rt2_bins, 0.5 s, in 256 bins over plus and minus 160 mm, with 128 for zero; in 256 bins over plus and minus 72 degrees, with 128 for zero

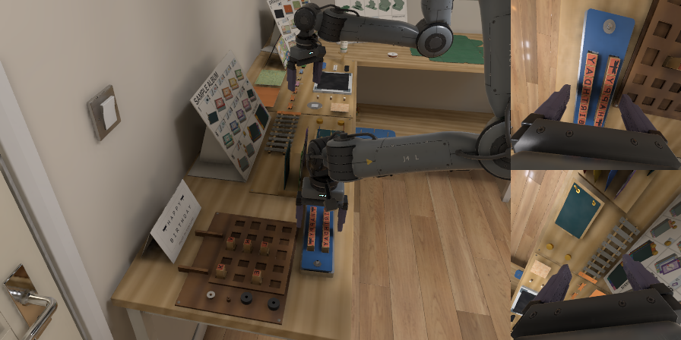R 340 -272 210, 0 0 -100, 71 71 0, 94. L 242 213 51, 0 0 -100, 100 4 0, 90. Base. Camera 238 953 735, 18 -79 -58, -98 -20 -2

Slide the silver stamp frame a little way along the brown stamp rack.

0 128 128 128 128 128 128 0 128 128 103 128 128 128 12 128 128 128
